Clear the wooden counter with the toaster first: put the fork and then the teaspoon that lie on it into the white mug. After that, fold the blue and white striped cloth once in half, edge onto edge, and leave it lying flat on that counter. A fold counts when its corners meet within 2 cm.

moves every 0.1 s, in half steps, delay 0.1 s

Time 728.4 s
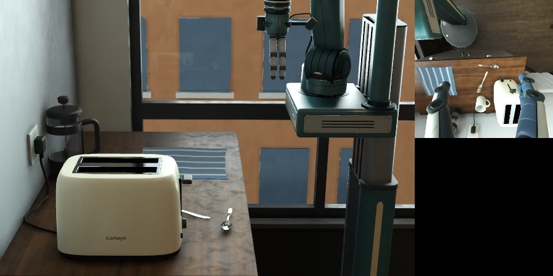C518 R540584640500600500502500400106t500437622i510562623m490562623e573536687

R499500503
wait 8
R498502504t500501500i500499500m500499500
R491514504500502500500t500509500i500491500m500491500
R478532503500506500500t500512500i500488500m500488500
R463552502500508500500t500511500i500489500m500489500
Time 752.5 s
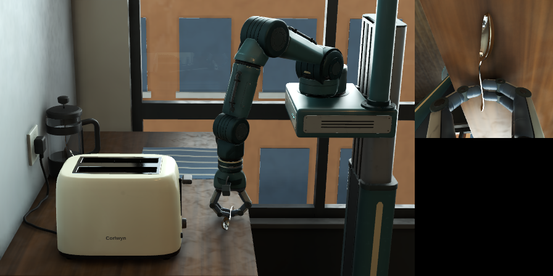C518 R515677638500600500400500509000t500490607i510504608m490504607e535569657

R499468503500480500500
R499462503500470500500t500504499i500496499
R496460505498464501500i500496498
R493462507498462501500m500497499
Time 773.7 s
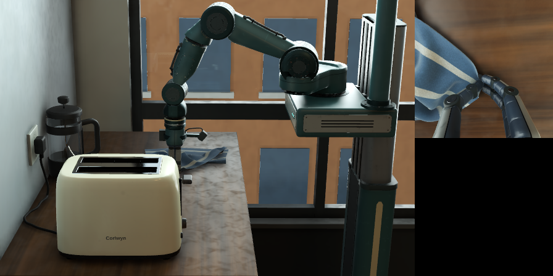C518 R478674710500600500501500400000t500493622i510503624m490503624e508568707

hold
hold
R498482511499492498500
R494460523499484498500
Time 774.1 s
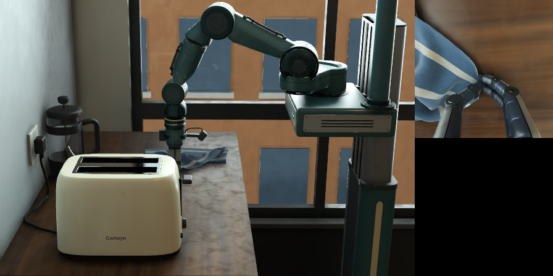C518 R478674711500600500502500400000t500494622i510504624m490504624e508568707

R489446538498478501500
R488442548498476501500
R484444556500474500500
R479452559500474500500
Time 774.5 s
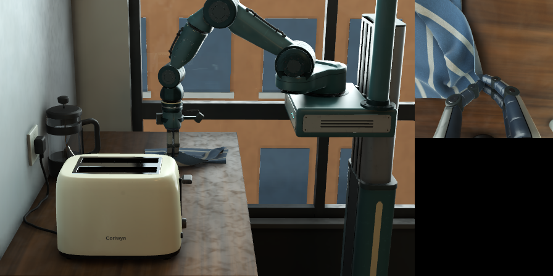C518 R475661720500600500520500402000t500494622i510504624m490504624e511560713

R475464564500474500500
R472474571500472500500
R472488574500472500500
R471500572500474500500e480524542
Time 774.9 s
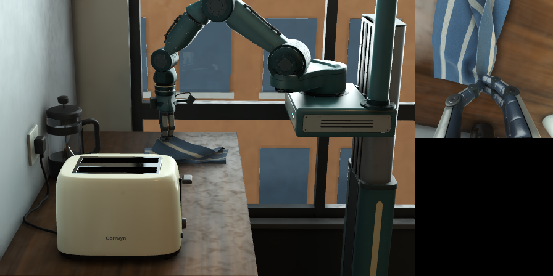C518 R469656733500600500538500407000t500494622i510504624m490504624e510559720

R469512570500474500500
R470524567501474502500
R473536561501474502500
R476540554501476502500
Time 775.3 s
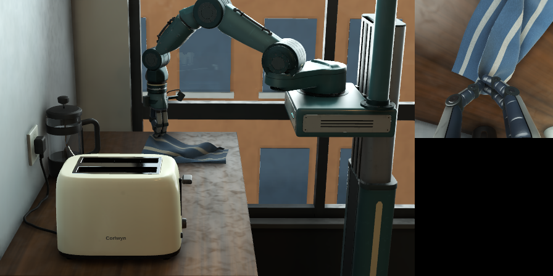C518 R462661749501600500557499418000t500494622i510504624m490504624e503567732

R481540544501478502500
R486538533501482502500
R489534524498484501500
R492530520498486501500
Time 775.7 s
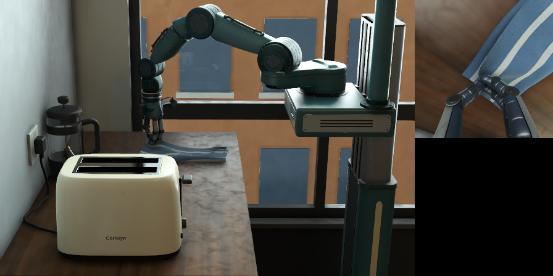C518 R458669756501600500568499427000t500494622i510504624m490504624e498575739

R496518512501492502500
R501506504
R503500501
hold
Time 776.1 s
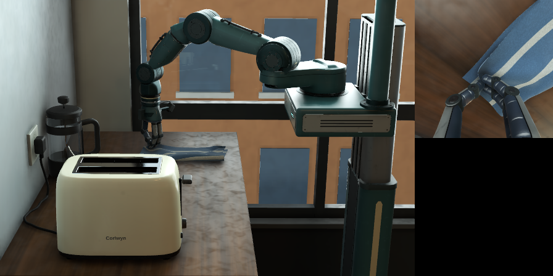C518 R457672758500600500571500430000t500494622i510504624m490504624e498577740

Rt500505498i500496498
Rt500501499i500500499m500500499
Rt500492500i500509500m500509500
Rt500487500i500514500m500514500
Rt500486500i500514500m500514500
Rt500491500
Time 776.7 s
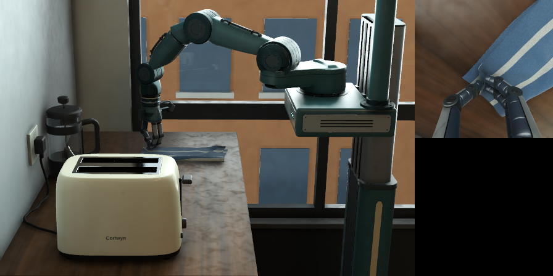C518 R457672758500600500571500429006t500489622i510509623m490509623e498577740

Rt500496500
Ri500502500
R499500503
R492500510502500503500
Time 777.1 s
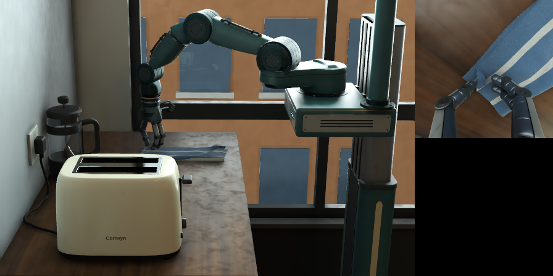C518 R457672758500600500571500429024t500480622i510519623m490519623e498577740

R484500520506500506500
R480500525508500509500
R479502526509500511500
R482502524509500511500
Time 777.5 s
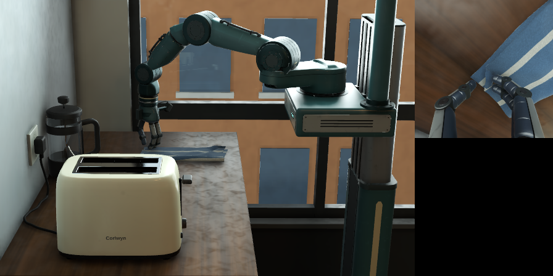C518 R454672761496600504571505430024t500480622i510519623m490519623e497579740

R483502521509500511500
R487504516507500507500
R492506510
R499504506501500502500
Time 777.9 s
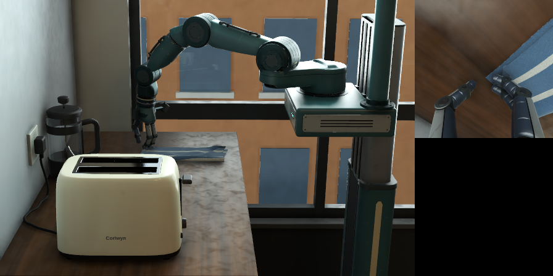C518 R449673765490599510570515430024t500480622i510519623m490519623e496581741

hold
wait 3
R503502501
hold
hold
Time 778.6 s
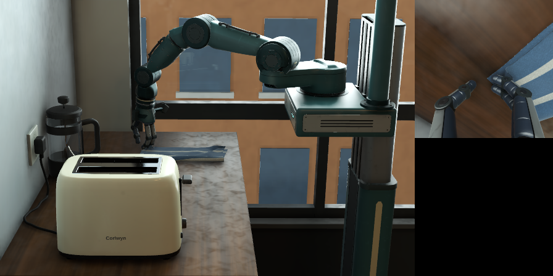C518 R449674765489599511570515430024t500480622i510518623m490518623e497581741

R501502502
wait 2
R501482502499500498500t500492500i500510500m500510500
R501460502495500496500t500484500i500521500m500521500
R506442501494500494500t500483500i500519500
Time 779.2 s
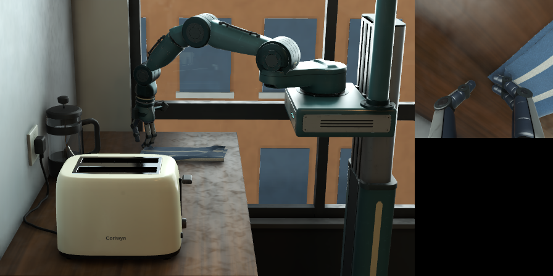C518 R449670765491599509570513430037t500474623i510525623m490525623e497579741

R513432501493502493500i500512500m500512500
R528428499493506493500i500504500m500504500e520460494
R544430495491508494500
R563438487491512494500
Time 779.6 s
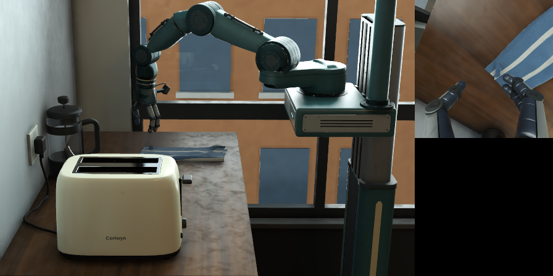C518 R454655765495600504568506427060t500463622i510537623m490537623e502569740

R578446485494516494500
R590454484497518495500
R594460484497518495500
R598468481495518496500
